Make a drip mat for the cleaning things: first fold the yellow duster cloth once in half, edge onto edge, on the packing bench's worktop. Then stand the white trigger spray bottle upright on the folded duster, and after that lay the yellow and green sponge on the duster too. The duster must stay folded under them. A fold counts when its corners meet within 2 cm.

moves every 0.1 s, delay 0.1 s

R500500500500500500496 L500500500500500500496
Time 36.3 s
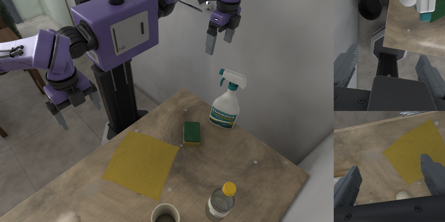C551 R445626343500600500572500569094e375602377 L551614412500600500428500430094e533566494

R500504499500496501500 L494505497499502500500
R501509498499489503492 L484512493497506499493
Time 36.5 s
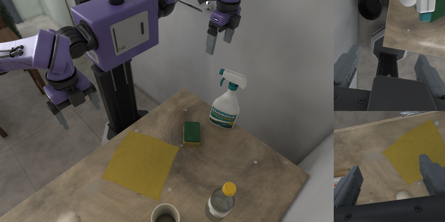C551 R445626343500600500572500570090e375602377 L551614412500600500428500430090e533566494

R502517496499480505500 L471521487496511499500
R502523494499472507493 L461529483494516499493
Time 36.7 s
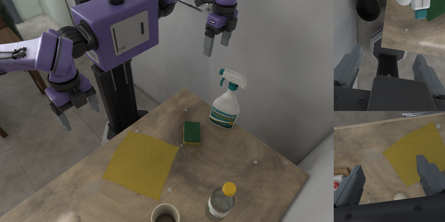C551 R445628343498600499566502575082e375602377 L548617410501600498425499434083e532566494

R502528492499468508500 L455534480493518499500
R503529491498467509493 L453536479492519499492e499502495
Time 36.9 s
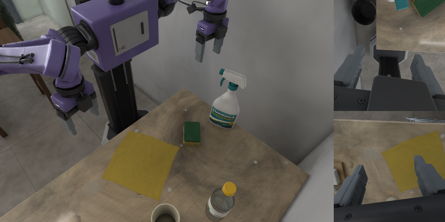C551 R445631342495600498555504583075e376601377 L542621408501600495420498439076e531566494

R503529491498467508500 L452535478492519499500e498504491
R504528492498466508493 L452535478492519499493e497505487
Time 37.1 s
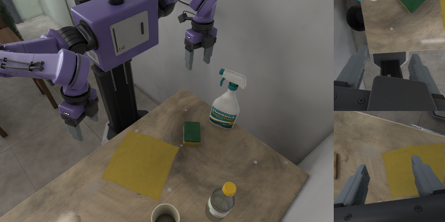C551 R446638340488599495531508595068e377601376 L531629403501599489412496452068e531566493

R503528492498466508500 L451536478492519499500e495506484
R503528491498466509493 L451536479491519499493e494507482
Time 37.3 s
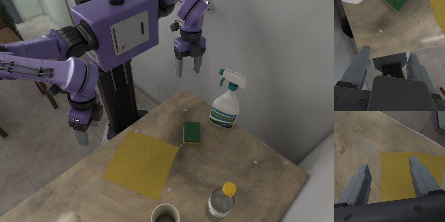C551 R447643338485598491509510599061e378601376 L523635399500599485407495463061e530567490

R503528491498467509500 L451536479491519499500e493509480
R505528491498467508492 L451535479492519499493e491510477
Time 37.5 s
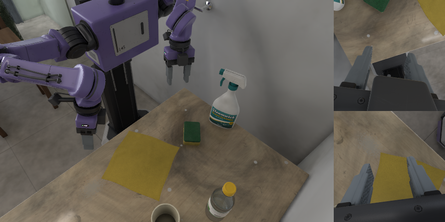C551 R447647337483598487492511599054e379601375 L516641396499598481404494472054e529568487

R505528492498467508500 L451536479492519499500e490512474
R505528491498467508493 L451536478492519499493e488514473
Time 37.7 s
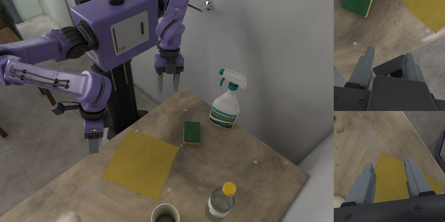C551 R448654335480596481466511593046e380602374 L505649391497597475401494487047e527570483

R505528491498466508500 L450536478491519499500e486516473
R505528491498466508493 L450535478491519499492e484519472
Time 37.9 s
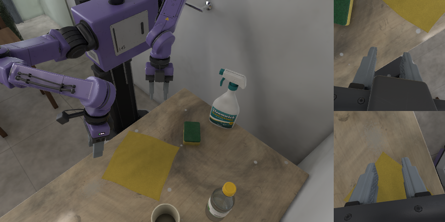C551 R449659333479595475446510584039e381602374 L496655386495596471400495500040e525572478

R505528491498466508500 L450535479492519499500
R505528491498467508496 L451535479492519499496e486526471
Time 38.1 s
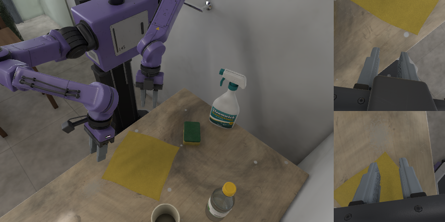C551 R450663332480594471432508573032e381603373 L489660383493594468400496509032e522575473

R505525492498470507500 L455532481492517499500e493531472
R505521494498475506500 L461527484493515499500e500532476
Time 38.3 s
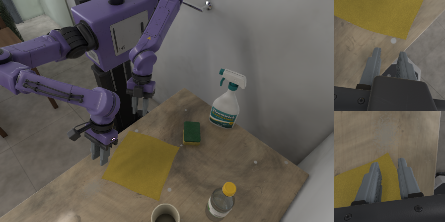C551 R451670330482592465415504553028e381604372 L478668379489593464403498524028e519580467

R504514496499483504500 L474518489495510500500e502525483
R502507498499491502500 Le502513492
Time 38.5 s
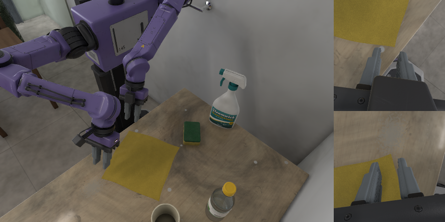C551 R452673329484591461408501539028e381605372 L471673376486591462406500533028e519586462

hold
L500500500
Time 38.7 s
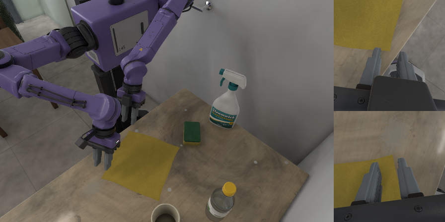C551 R452675328485591460406500535028e381606372 L469674375485591461406500535028e519589460

R500499501
hold
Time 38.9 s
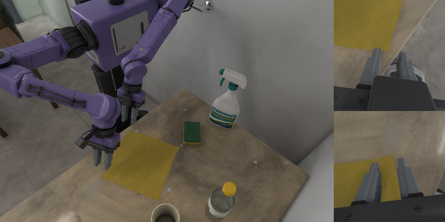C551 R452674328485591460406500535028e381606372 L469674375485591461406500535028e519589460

R499506497 L499506496e500507496
R497516492 L497516491e501519490
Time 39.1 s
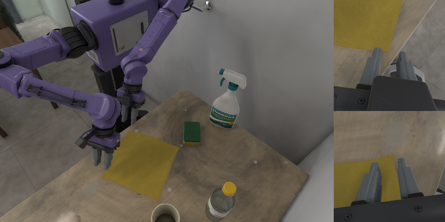C551 R452675328486591460406500535028e381606372 L469675375485591461406500535028e519589460

R494526488 L495526487e502530485
R493533486 L495532485e502538483
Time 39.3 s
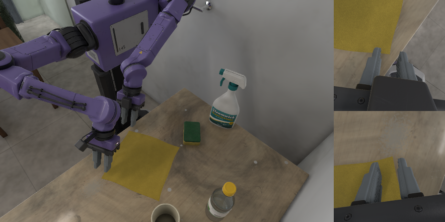C551 R451678327485590460406500535028e381607372 L469678373485591461406500535028e519592459

R495530489 L496530488e503535487
R498522494 L498523494e503525492
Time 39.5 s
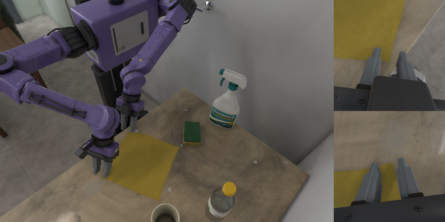C551 R450682325485591460406500535028e382608371 L468682371485591461406499535028e520599455

R500512499500500500500 L500513499e502513496
Le502505499
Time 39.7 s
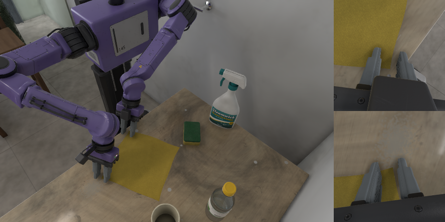C551 R450688323485591460406500535028e383610370 L467688369485591461406499535028e521604454

hold
hold
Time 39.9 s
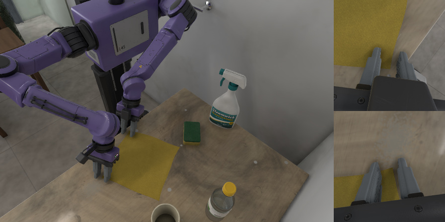C551 R450688323485590460406500535028e383610370 L467688369485591460406500535028e521605453

R500503499501500500495 L500503499501500500495
hold
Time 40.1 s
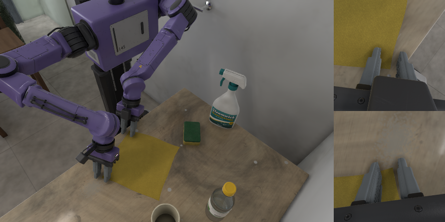C551 R450688323485590460406500535028e383610370 L467688369485590460406500535028e521605453

R500502499501500500495 L501503499500500500492
R501502499 L501502499
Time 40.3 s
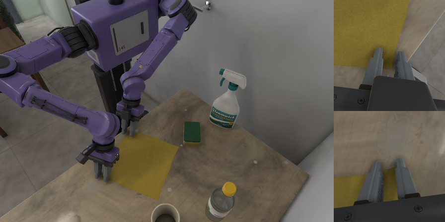C551 R450688323486591460406501535018e383610370 L468688369485591460406500535018e521606453

R501502499500500501494 L501502499500500500494
L502502499
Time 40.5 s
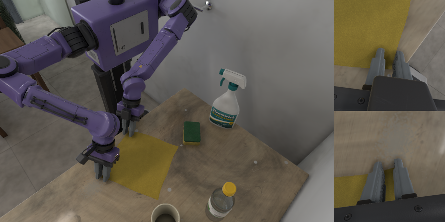C551 R450688323486591460406501535012e383610370 L468688369486590460406500535012e521605453

R501502499500500501494 L502502499501500500494
R501502499501500500494 L502502499501500500494
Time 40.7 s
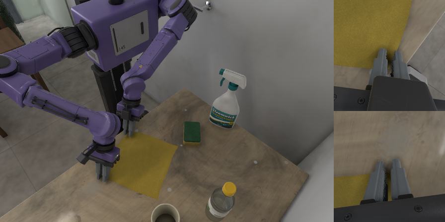C551 R450688323485590460406500535003e384610370 L468688369486590460406500535003e521605453

R502502499501500500495 L502502499
hold
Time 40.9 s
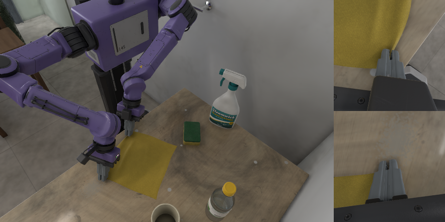C551 R451688323485591460406500535003e384610370 L468688369486591460406500535003e521606453

R502502498 L503502498
L503502498500500500495
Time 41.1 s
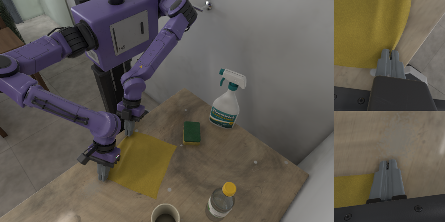C551 R451688323485591461406500535002e385609370 L468688369486591461406500535003e521606453

R501500499 L503500498
R499492500 L500493500
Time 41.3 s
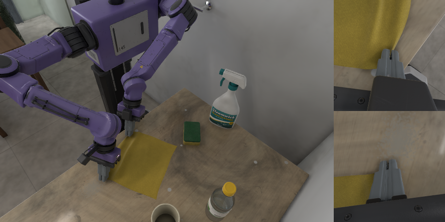C551 R451688323485591461406500535002e385609369 L469688369485591460406500535002e521606453

R497482501 L497483501
R496469501 L496469502
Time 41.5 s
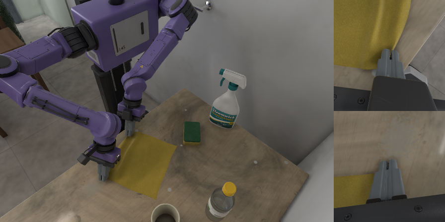C551 R451687323485591461406500535002e384609370 L469687368485591461406500535002e522605454

R496459503 L496460503
R497453502 L498454502e504483508
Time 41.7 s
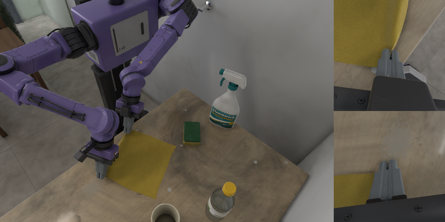C551 R450681323486591461406500535002e382609371 L468681369486591460406500535002e521602455

R500453500 L501453500e505485508
R508460496 L508459496
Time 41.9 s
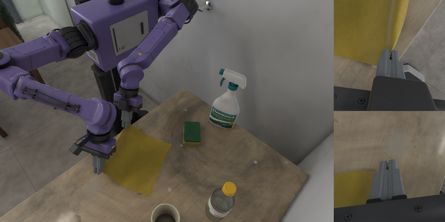C551 R450672323486591461406501535002e380607372 L467672369486591460406500535002e522599456

R517469493 L516469493
R525484490 L524484491
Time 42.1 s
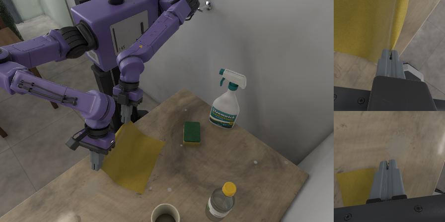C551 R451665322486591461406500535002e381604373 L469664369486591460406500535002e523596458

R529495489 L528496489
R522502492 L520502492
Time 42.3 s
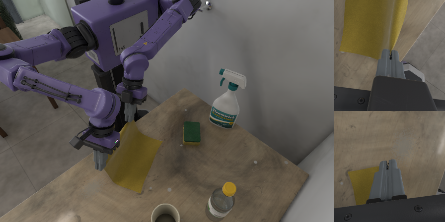C551 R456662321485591461406500535002e385600372 L473662367485591461406500535002e525596458

L510502496
hold
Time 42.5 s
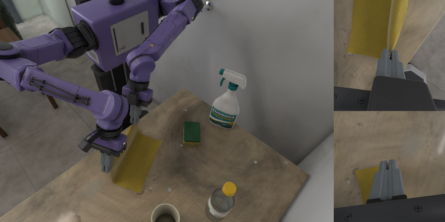C551 R460663319485591461406499535002e391599371 L477662365485591461406500535002e526597458

R498499500
hold
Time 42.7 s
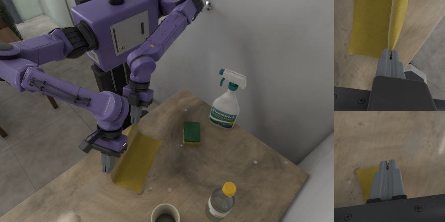C551 R460663319485591461406500535002e391599371 L477662365485591461406500535002e527597459

hold
hold
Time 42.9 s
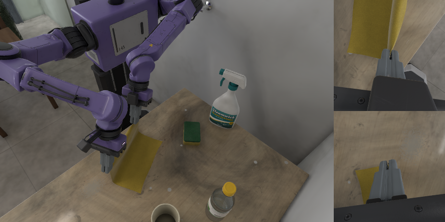C551 R460662319485591461406500535002e391599371 L477662365486591460406500535002e527597459

R508507497 L508508497
R516515493 L516515494
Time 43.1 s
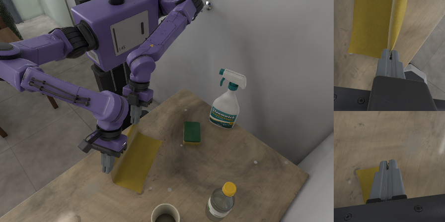C551 R460662319485591461406500535002e391599371 L477662365485591461406500535002e527597459

R527525489 L526525490e512520497
R534531486 L532530487
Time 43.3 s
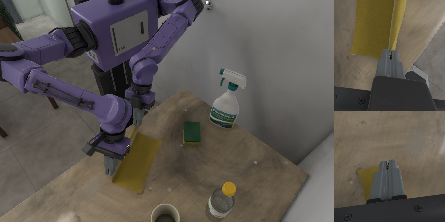C551 R463666317485591461406500535002e394599370 L480666364486591461406500535002e527599458

R535533487 L533533487
R530532489 L529531489
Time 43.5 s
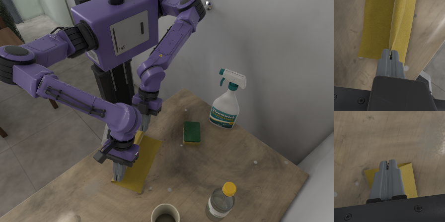C551 R470672315484591461406499535002e401600368 L487672362485591461406500535002e530603457

R524529492 L523529492
R519526493 L519526493
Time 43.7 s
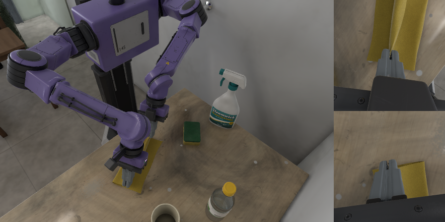C551 R475678313484591461406499535002e408602366 L492677360485591461406500535002e531607457

R516522495 L515522495
R513518495 L512517496
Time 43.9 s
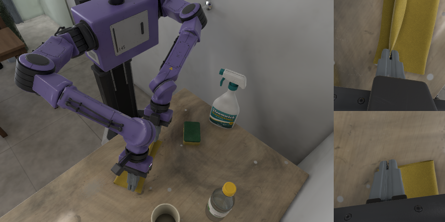C551 R479682312485591461406499535002e413605365 L495682358485591461406500535002e532611456

L507510498
R503504499499500500526 L503504499500500500526
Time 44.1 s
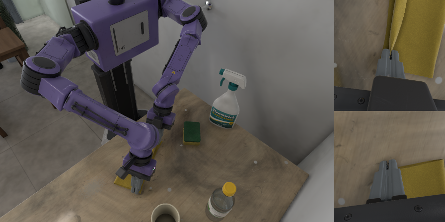C551 R481685311485591461406500535002e417607365 L498685358485591461406500535002e532613456

hold
hold
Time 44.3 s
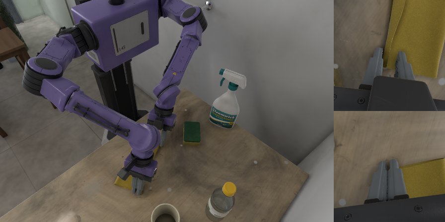C551 R482686311485591460406500535020e418607365 L498686357485591461406500535028e533614456

hold
hold
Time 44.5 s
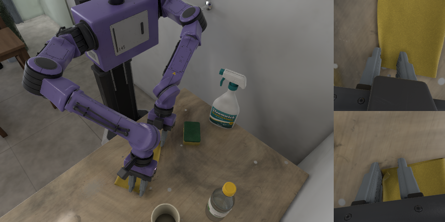C551 R481686311485591460406500535028e418607365 L498686358485591461406500535028e532614456

hold
hold
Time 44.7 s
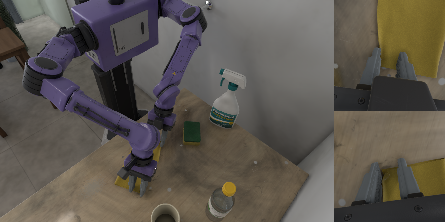C551 R481686311485591460406500535028e418607365 L498686357485591461406500535028e532614456

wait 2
R501489502 L500490502
R503478503 L500480505e507490506
